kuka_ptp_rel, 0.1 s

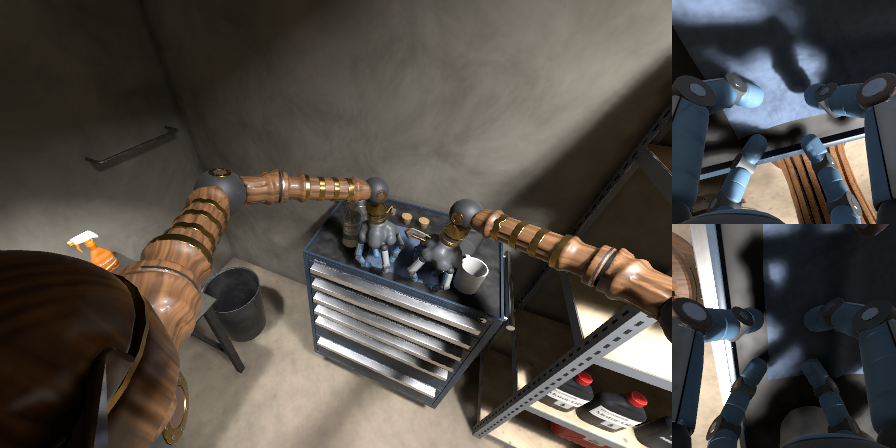R joints 23 81 -99 81 87 -71 104, 751 3 983, 1 17 -99, 70 -70 -11, 63, tips 0 -40 179, 40 0 179, 0 42 179, -40 0 179. L joints 38 83 -102 85 91 -71 172, 747 159 983, -3 -16 -99, 57 -81 12, 61, tips 0 40 178, 40 0 178, 0 -40 178, -40 0 179. Torso joints 445. Camera 112 36 1698, 69 32 -65, 42 -91 0

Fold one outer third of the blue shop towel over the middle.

R: PTP_REL {A1 0.12, A2 -0.04, A3 -0.01, A4 0.00, A5 -0.04, A6 0.02, A7 -0.12}
R: GRIP(59.7)
L: PTP_REL {A1 0.01, A2 -0.06, A3 0.00, A4 -0.13, A5 -0.04, A6 0.02, A7 -0.12}
L: GRIP(40.5)
L: SET_thumb({thumb_x 0.0, thumb_y -5.3, thumb_z -2.2})
L: SET_index({index_x -6.6, index_y -0.2, index_z -3.4})
L: SET_middle({middle_x -0.4, middle_y 6.6, middle_z -3.4})
L: SET_ring({ring_x 6.5, ring_y 0.0, ring_z -3.2})
